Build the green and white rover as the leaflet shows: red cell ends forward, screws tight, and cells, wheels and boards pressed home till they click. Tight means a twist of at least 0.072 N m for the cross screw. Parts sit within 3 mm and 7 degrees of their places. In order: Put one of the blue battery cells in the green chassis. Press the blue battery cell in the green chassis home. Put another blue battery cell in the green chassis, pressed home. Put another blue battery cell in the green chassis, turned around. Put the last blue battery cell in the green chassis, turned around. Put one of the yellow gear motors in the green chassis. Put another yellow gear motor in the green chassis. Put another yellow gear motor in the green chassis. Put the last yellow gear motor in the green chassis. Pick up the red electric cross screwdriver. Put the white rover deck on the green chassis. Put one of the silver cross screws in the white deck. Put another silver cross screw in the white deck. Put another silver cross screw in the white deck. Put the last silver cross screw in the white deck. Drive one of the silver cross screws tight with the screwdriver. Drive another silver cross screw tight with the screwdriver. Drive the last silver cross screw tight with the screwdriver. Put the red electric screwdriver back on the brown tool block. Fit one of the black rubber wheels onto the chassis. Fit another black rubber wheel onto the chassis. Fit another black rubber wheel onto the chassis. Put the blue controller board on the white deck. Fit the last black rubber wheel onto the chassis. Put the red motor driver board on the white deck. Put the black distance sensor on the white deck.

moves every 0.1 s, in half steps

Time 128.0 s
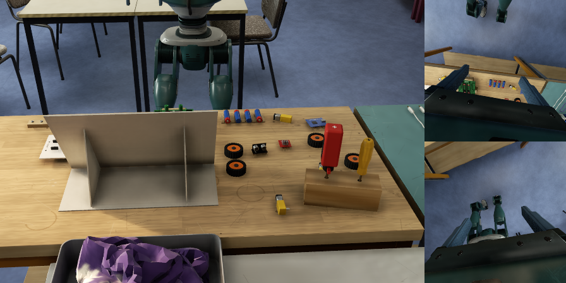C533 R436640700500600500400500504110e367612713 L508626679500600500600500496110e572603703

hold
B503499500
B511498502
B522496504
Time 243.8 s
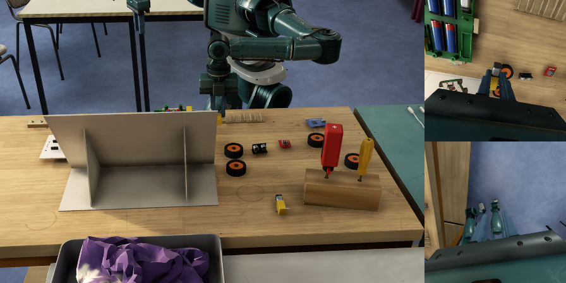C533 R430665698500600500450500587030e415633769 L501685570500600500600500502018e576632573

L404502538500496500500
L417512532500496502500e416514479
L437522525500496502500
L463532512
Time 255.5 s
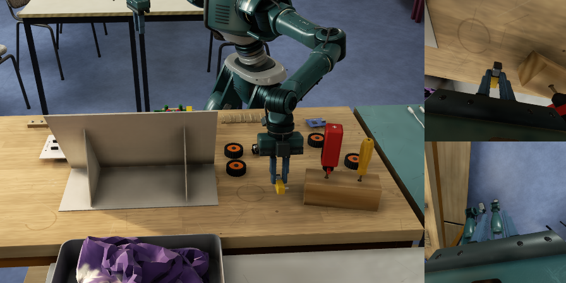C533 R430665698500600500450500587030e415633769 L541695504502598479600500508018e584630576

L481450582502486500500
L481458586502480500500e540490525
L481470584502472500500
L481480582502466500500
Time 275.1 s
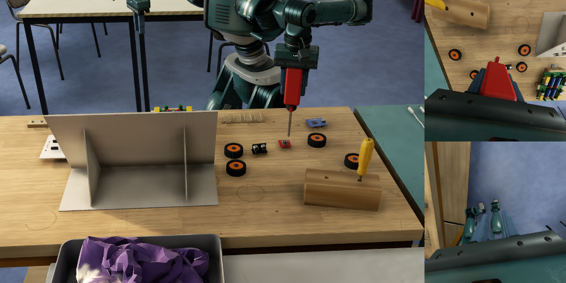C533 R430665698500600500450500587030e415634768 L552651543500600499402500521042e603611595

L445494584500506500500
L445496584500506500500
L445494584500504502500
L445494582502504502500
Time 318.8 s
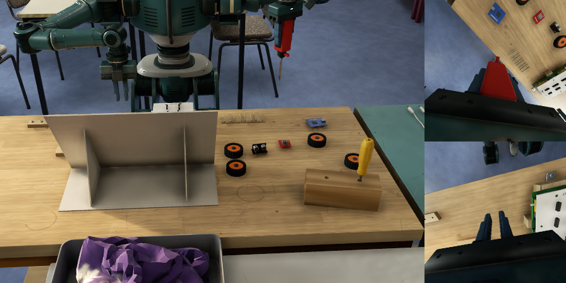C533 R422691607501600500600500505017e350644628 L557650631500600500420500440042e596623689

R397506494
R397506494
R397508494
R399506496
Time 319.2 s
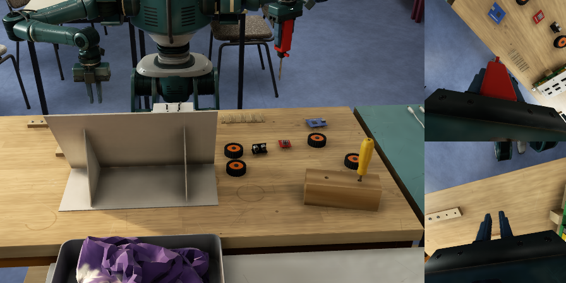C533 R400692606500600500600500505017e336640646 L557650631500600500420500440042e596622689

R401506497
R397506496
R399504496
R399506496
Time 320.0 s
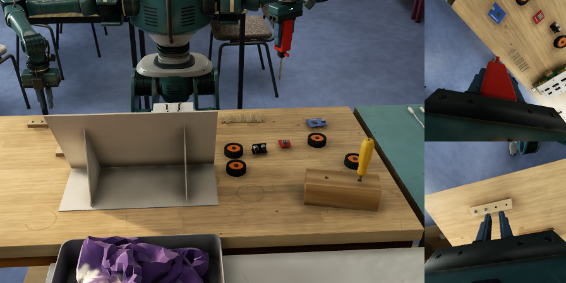C533 R360697605501600500600499505017e327633672 L557650631500600500420500440042e596622689

R468544496
R486540498
R492534499
R496528499
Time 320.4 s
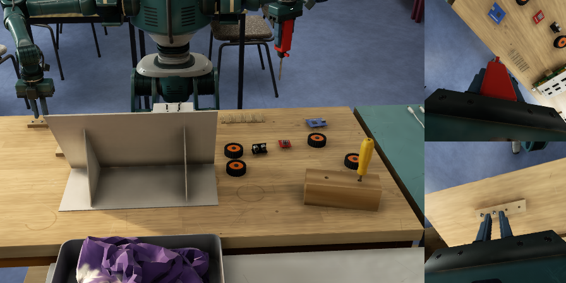C533 R356706604500600500600500505017e327633672 L558650631500600500420500440042e596622689

R496522501
R498516502
R498510502
R500504500
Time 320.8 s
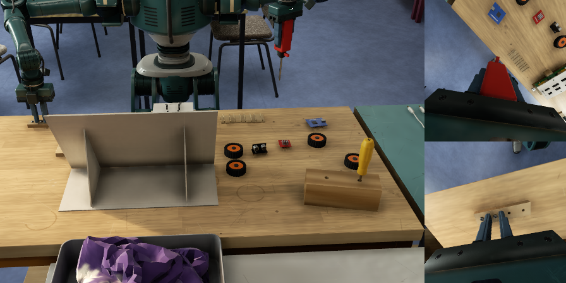C533 R355709604500600500600500505017e328634671 L557650631500600500420500440042e596622689

hold
hold
R500500500500500500497
hold
R500500500500500500497
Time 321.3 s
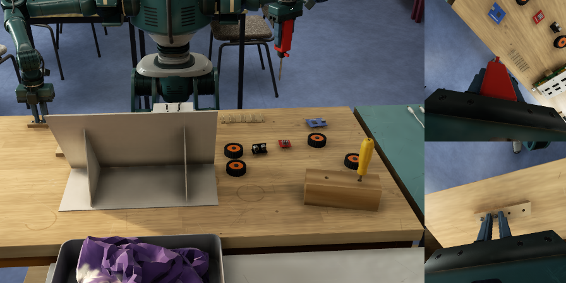C533 R355710604500600500600500505014e328634671 L557650631500600500420500440042e596622689

hold
R500500500500500500497
hold
hold
hold
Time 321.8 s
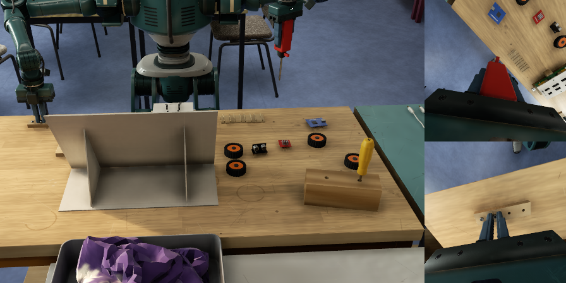C533 R355710604500600500600500505008e328634671 L557650631500600500420500440042e596622689

R500502500500500500497
hold
hold
R500494500
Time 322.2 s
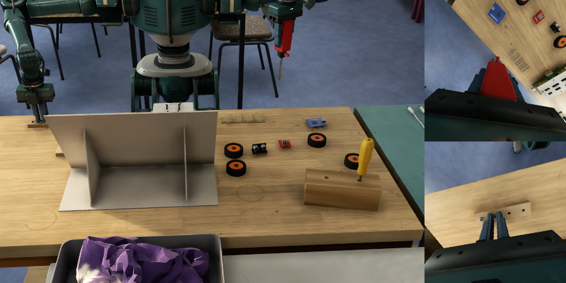C533 R355710604500600500600500505008e328634671 L558650631500600500420500440042e596622689

R500488500
R500476500
R502470498
R513464494
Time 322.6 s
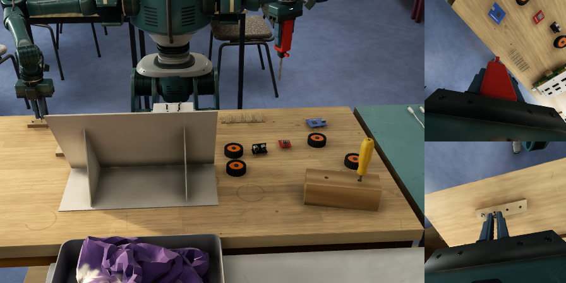C533 R356704604500600500600500505008e327633672 L558650631500600500420500440042e596622689

R526460492
R541452487
R552446483
R567452477
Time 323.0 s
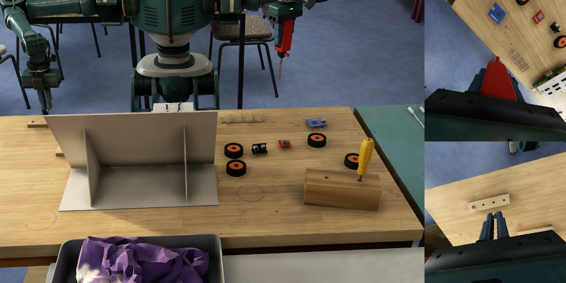C533 R365694601500600500600500505008e328634668 L557650631500600500420500440042e596622689

R580462474e515508436
R587476469
R589486467
R591494465
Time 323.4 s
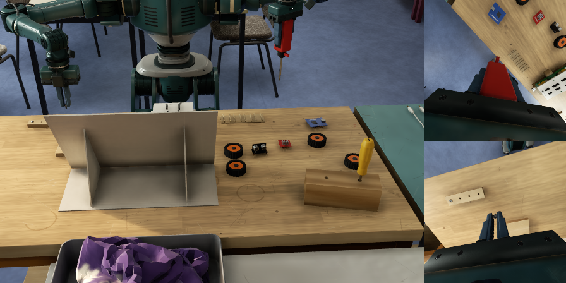C533 R383689594500600500600500505008e333637653 L557650631500600500420500440042e596622689

R591494465
R591494465
R593496468
R591498467
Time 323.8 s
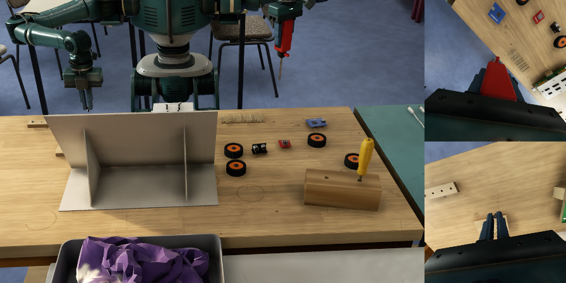C533 R403688587500600500600500505008e343640636 L557650631500600500420500440042e596622689

R591500465
R594498464e569500431
R593496466
R593496468
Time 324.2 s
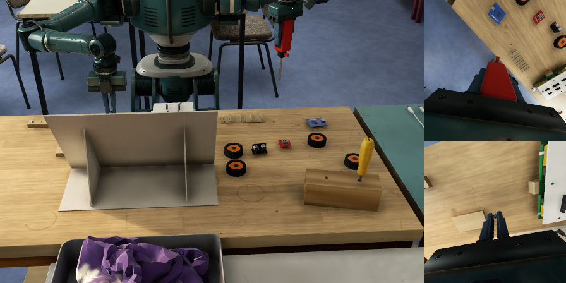C533 R422688580500600500600500505008e358641621 L558650631500600500420500440042e596623689

R592496472
R592496472
R588496471
R591496469
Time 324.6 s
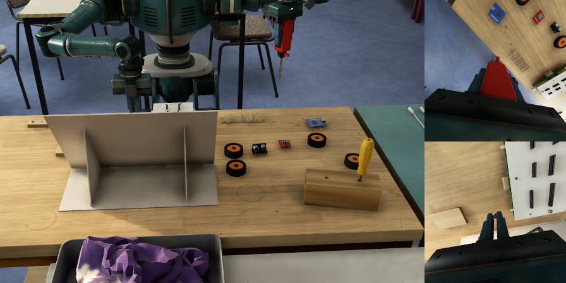C533 R442687574500600500600500505008e375641611 L558650631500600500420500440042e596623689

R589498469
R584500470
R574502474
R558510480
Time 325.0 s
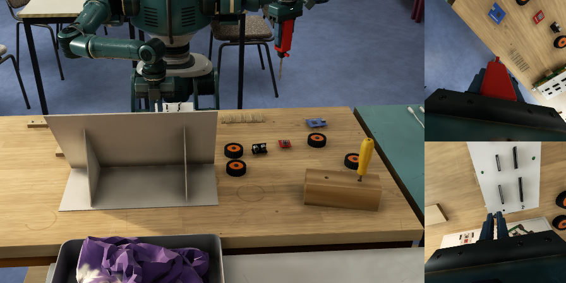C533 R459687568500600500600500505008e393640606 L558650631500600500420500440042e596623689

R541522485
R524530492
R509530495
R500522498
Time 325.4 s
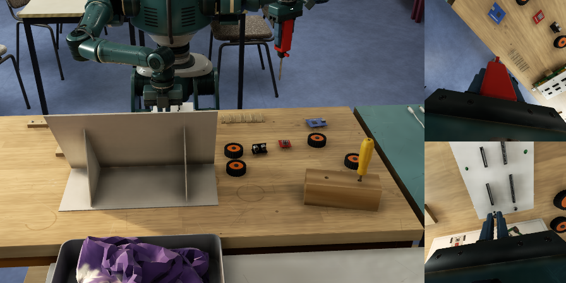C533 R463693566500600500600500505008e399642605 L557650631500600500420500440042e596623689

R500516500
R500508502
hold
hold
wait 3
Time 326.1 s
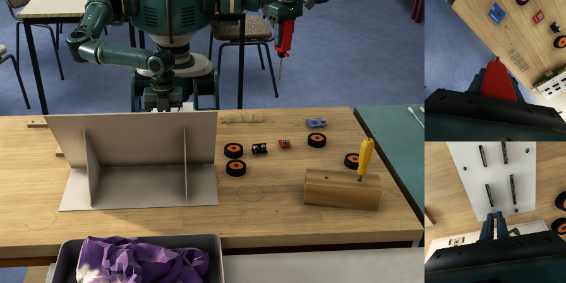C533 R463694566500600500600500505008e399643606 L558650631500600500420500440042e596623689

R496502501
hold
R498502500
R500502500
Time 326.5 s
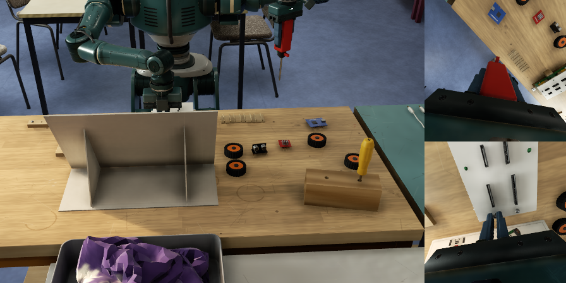C533 R462695566500600500600500505008e399643606 L557650631500600500420500440042e596623689

R500506502
R500508502
R500508500
hold
hold
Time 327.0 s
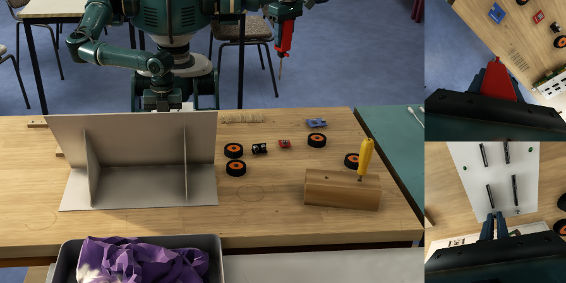C533 R462696567500600500600500505008e399644606 L557650631500600500420500440042e596623689

hold
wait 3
R500502500500500500509
hold
hold
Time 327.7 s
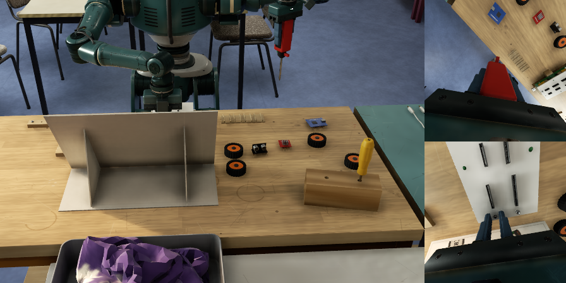C533 R462696567500600500600500505017e399644606 L558650631500600500420500440042e596623689

hold
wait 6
R500492500
R498484500
R489474504
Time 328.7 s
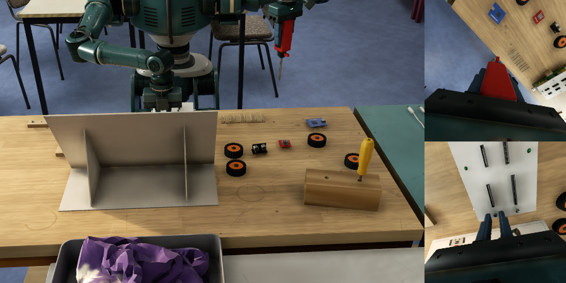C533 R462694567500600500600500505017e398643606 L558650631500600500420500440042e596623689

R476470508
R457472515
R437482521
R418490526
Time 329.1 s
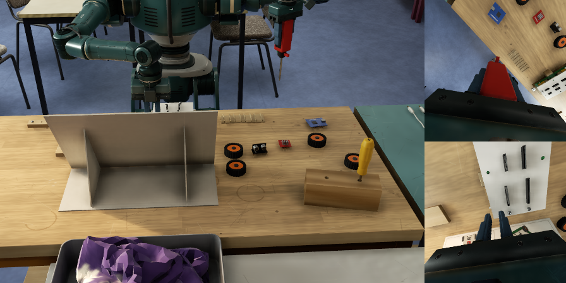C533 R452689570500600499600500505017e389641607 L558650631500600500420500440042e596623689

R408496528
R401502531
R399506533
R399506533
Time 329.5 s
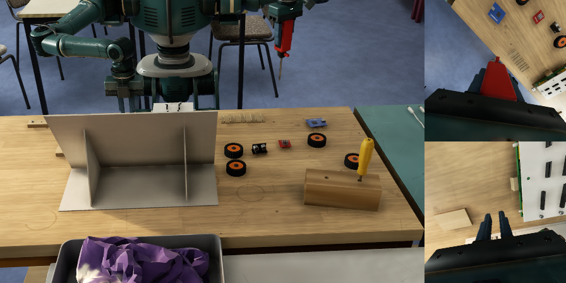C533 R431689577500600499600500505017e369642614 L557650631500600500420500440042e596623689

R401504531
R401506531
R401508531
R401508533
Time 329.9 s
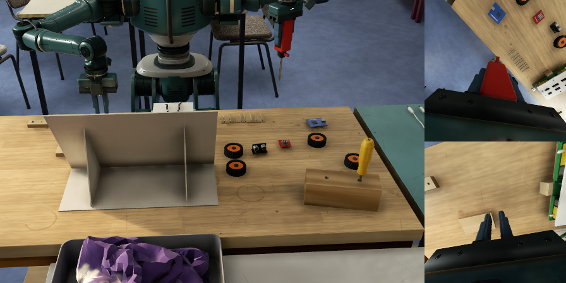C533 R410691583500600499600500505017e352642626 L557650631500600500420500440042e596623689

R401508533
R401506533
R403506534
R404508536
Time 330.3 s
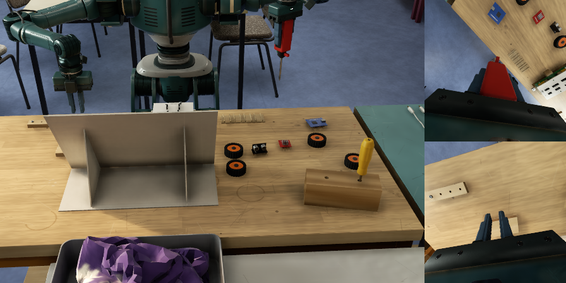C533 R390692590500600500600500505017e338640642 L557650631500600500420500440042e596623689

R404510536
R402508536
R403506534
R400506535
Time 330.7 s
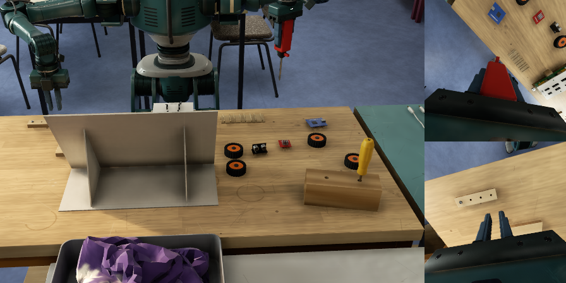C533 R369694598500600500600500505017e330636660 L558650631500600500420500440042e596623689

R403508534
R411516531
R421526525
R445538515
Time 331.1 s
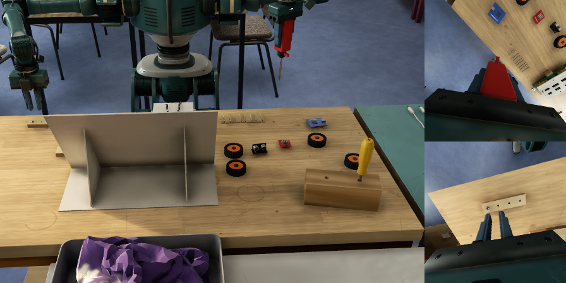C533 R351698604500600500600500505017e327632673 L557650631500600500420500440042e596623689

R468544507
R486542501
R492536499
R496528499
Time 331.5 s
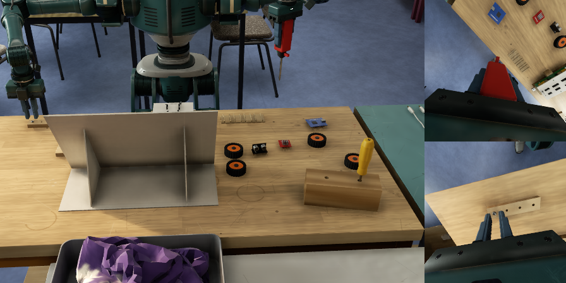C533 R348706604500600500600500505017e327633674 L557650631500600500420500440042e596623689

R498522502
R498516502
R498512500
hold
